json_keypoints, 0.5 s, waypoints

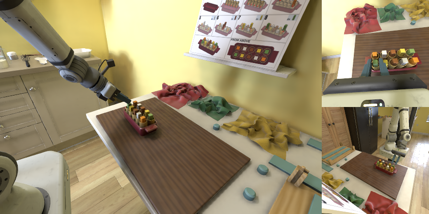R 438 246 110, 71 6 -70, 9 -100 1, 21. Camera 285 -315 404, 43 75 -51, 87 -50 1
{"arm": {"points": [352.5, 238.5, 193.4, 436.3, 266.2, 109.5, 439.9, 225.3, 109.7]}}

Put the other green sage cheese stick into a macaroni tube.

{"arm": {"points": [352.7, 238.6, 210.4, 436.1, 266.3, 126.1, 439.8, 225.4, 126.3]}}
